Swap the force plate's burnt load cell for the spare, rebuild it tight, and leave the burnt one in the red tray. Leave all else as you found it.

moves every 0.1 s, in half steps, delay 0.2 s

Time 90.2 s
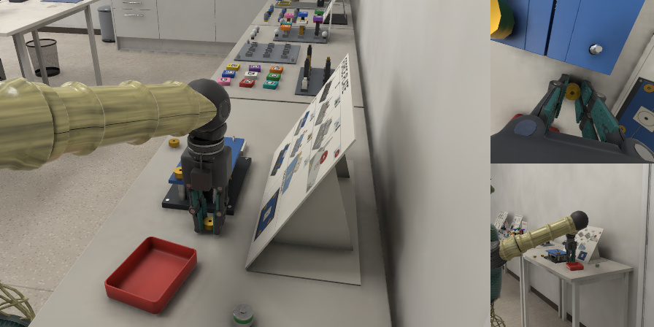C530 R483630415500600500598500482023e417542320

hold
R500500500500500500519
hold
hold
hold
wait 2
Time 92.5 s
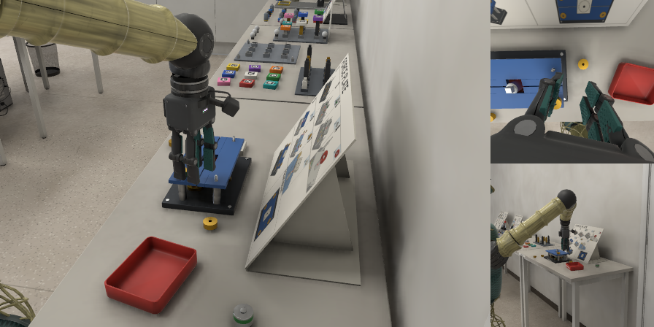C530 R475606425500600500445500416042e405510336

R473514534500596500500
R480526528501590502500
R489532515501556502500
R495530504500520500477
R500520500
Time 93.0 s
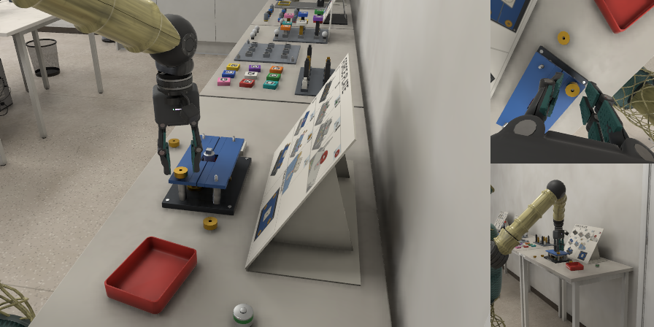C530 R468609435500600500400500491042e399497353

R500506500
hold
hold
R497502500500498500493
R498502501500498500504
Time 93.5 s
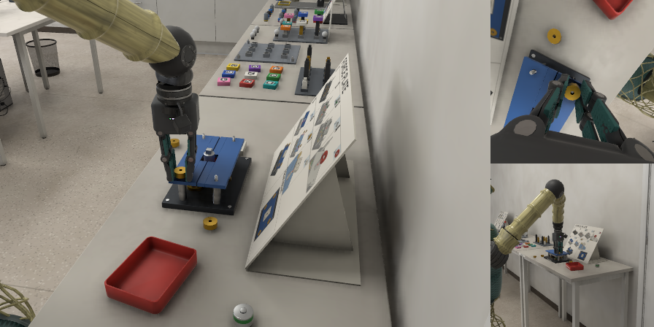C530 R468614435500600500400500500024e400497356

hold
hold
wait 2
R498502501500452500500
R498502501500406500500
R498500501501390502500
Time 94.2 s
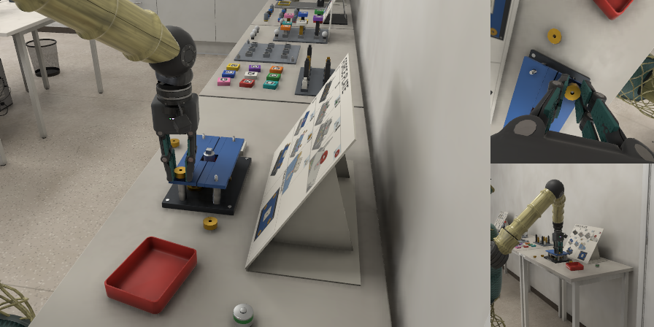C530 R468614435500600499400500496023e400497356

R498500501501390502500
R498500501501388502500
R498500501500388500500
R498500501500388500500
R498500501500388500500
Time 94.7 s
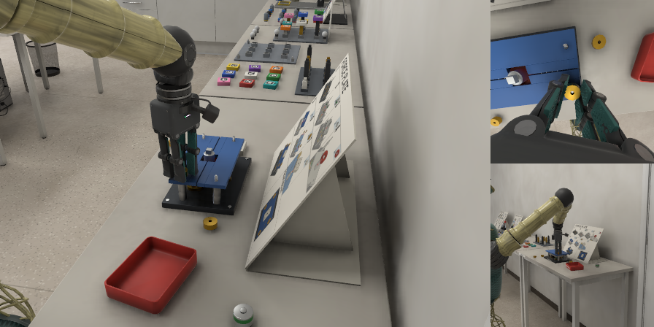C530 R468614435500600499452499412023e407509343

R498500501500388500500
R498500501500388500500
R498500501500390500500
R498500501500392500500
R498500501498394501500
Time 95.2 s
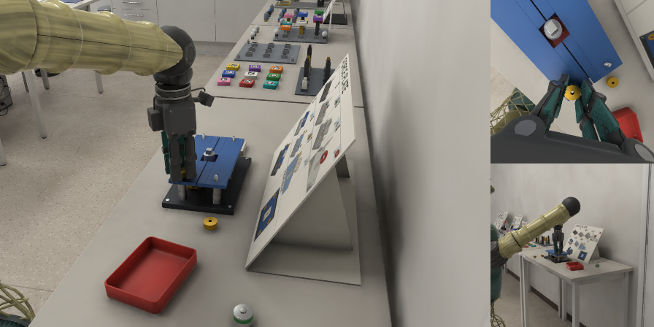C530 R468614435501600500551499414023e413522334

R498500501500394500500
R498500501500392500500
R498500501500392500500
R498500501500394500500
R498500501500394500500
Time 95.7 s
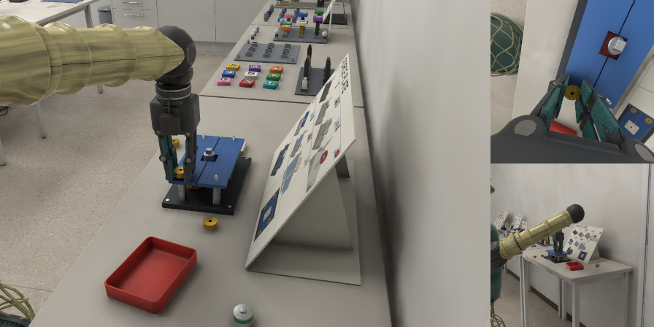C530 R468614435500600500600500497023e417532329

R498500501500394500500
R498500501499394498500
R498500501499394498500
R498500501500392500500e511536491
R498500501500392500500
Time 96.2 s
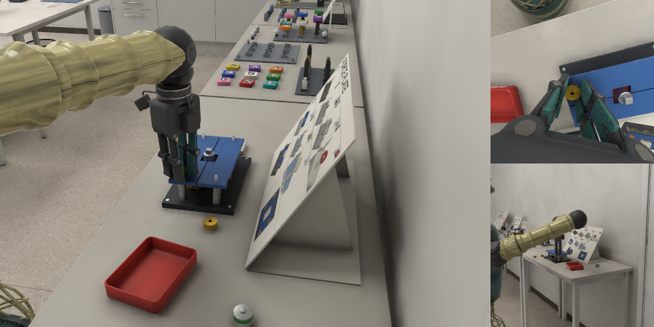C530 R468614435500600500558500582023e419541326

R498498501500394500500
R498498501500394500500
R498498501500394500500
R498498501500408500510
hold
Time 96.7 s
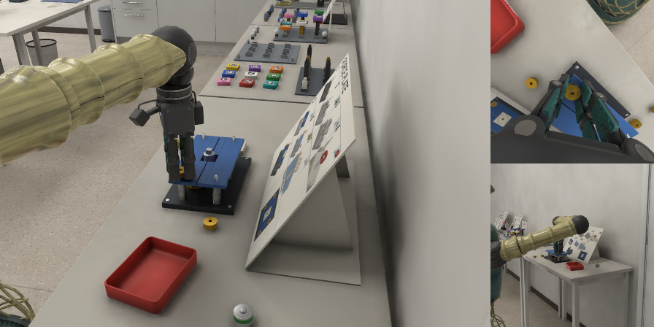C530 R468614435500600500463500593023e422549324

R498498501500504500500e502506499
R500500500500554500500e497494500
R502500499500590500500
R500498500500602500500
R498498501500604500500
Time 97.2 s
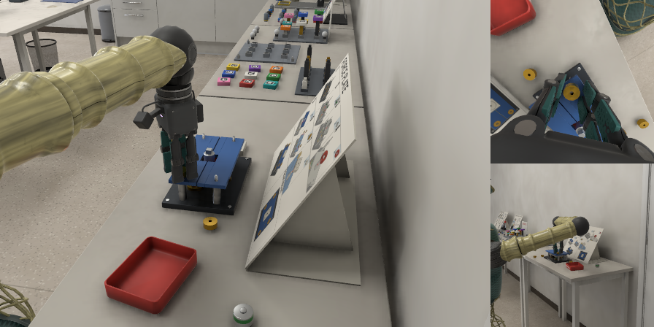C530 R468614435500600500461499592034e422551324

R500500500500604500500
R500498500501604502500e493476504
R500498500501604502500
R500500500500604500500
R498500501500602500500
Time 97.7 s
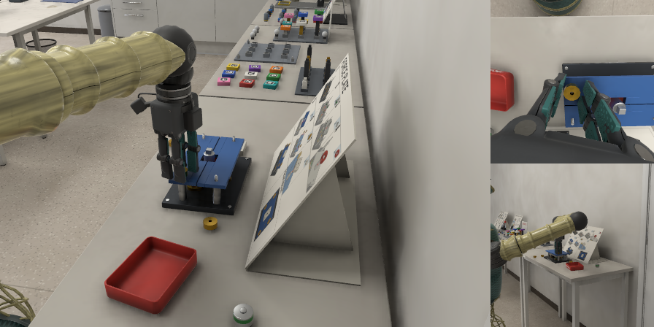C530 R468613435500600500555500583034e420543325

R498498501500602500500
R500498500500604500500e491472508
R500500500500604500500
R500500500500604500500
R498498501502604499500
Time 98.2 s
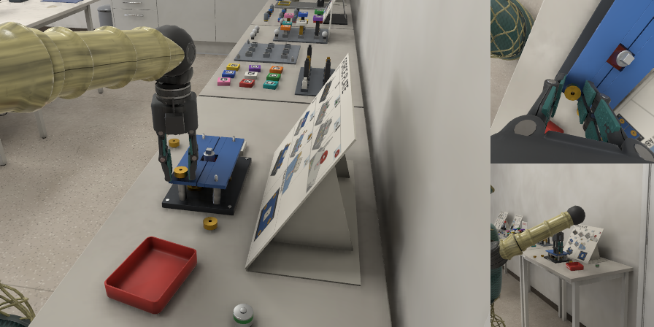C530 R468614435500600500600500500034e418535328

R498498501502602499500
R500500500501602502500
R501500502501604502500
R500500500500608500500
R498498501500608500500
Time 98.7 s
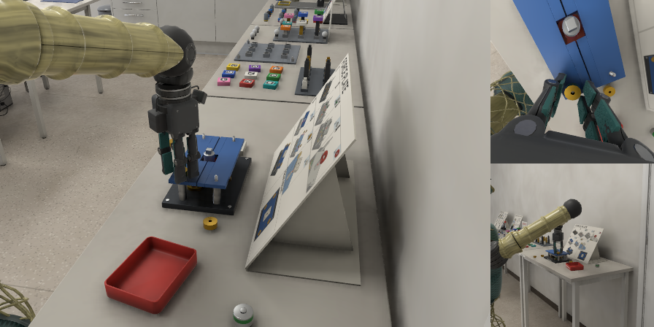C530 R468614435500600500556500417034e414525332

R498498501500608500500
R500498500500608500500
R500498500500608500500
R500498500500610500500
R500500500500610500500
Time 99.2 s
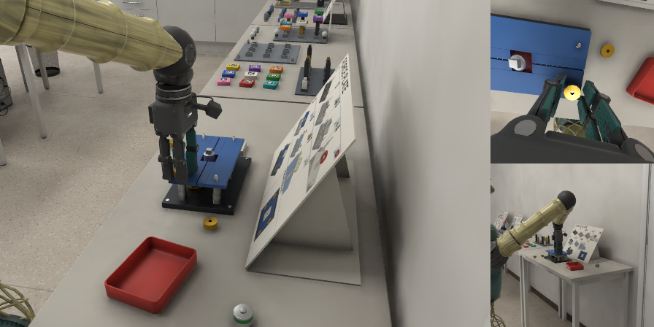C530 R468613435500600500457500410034e409513339

R498500501500588500500
R498498501500544500500
hold
hold
R500500500500498500486
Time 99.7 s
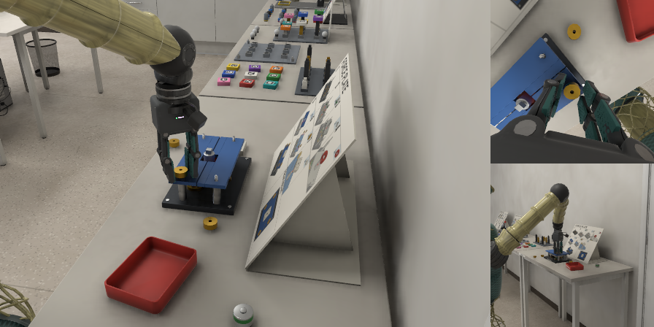C530 R468613435500600500408500460034e404503349

hold
R500500500500500500500
R498500501500500500493
hold
hold
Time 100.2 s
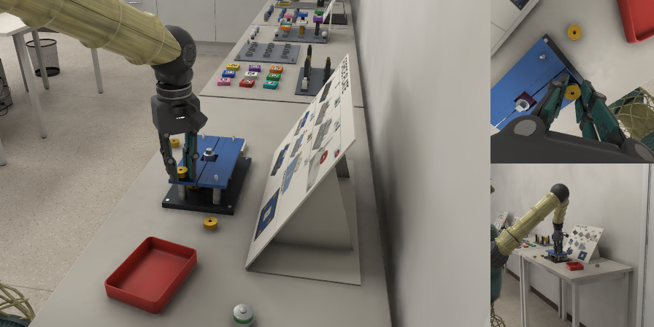C530 R468613435500600500408500460023e404503348

R498500501500454500500
R498500501500408500500
R500500500500392500500
R498500501500390500500
R498500501500388500500
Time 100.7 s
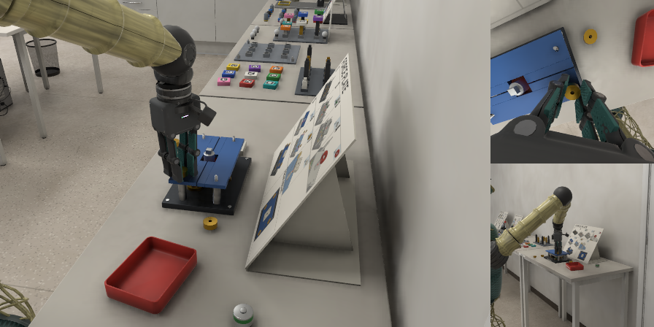C530 R468613435500600499434499425023e406507344

R498500501501388502500
R498500501501388502500
R498500501500390500500
R498500501500392500500
R498498501500394500500
